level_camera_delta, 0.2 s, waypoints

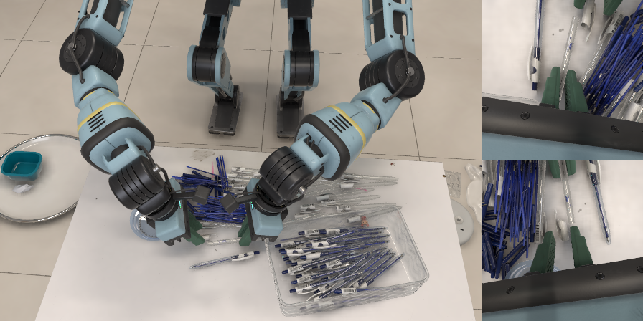R -107 864 527, 40 91 8, 17 1 -99, 23. L -11 878 525, -36 93 -5, -14 0 99, 9. Camera 893, -2 77 64, 100 2 0

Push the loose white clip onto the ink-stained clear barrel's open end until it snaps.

R500500500 L500502501500500500491
